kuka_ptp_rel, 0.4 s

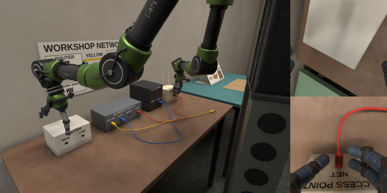R joints 52 5 83 -28 -61 -123, 339 -609 84, 8 3 -100, 16 99 4, 26, tips 0 -22 146, 12 21 147, -12 21 147. L joints 0 27 64 0 -111 0, 639 221 150, 34 0 -94, -94 0 -34, 126, tips 0 75 145, 12 -74 147, -12 -74 147. Torso joints 790. Base. Camera 5 640 514, 41 -84 -35, -90 -44 0

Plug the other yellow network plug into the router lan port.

R: PTP_REL {A1 1.71, A2 -1.71, A3 2.67, A4 -4.20, A5 -7.01, A6 11.04}
R: GRIP(26.4)
L: PTP_REL {A1 0.00, A2 0.03, A3 -0.07, A4 0.00, A5 0.03, A6 0.00}
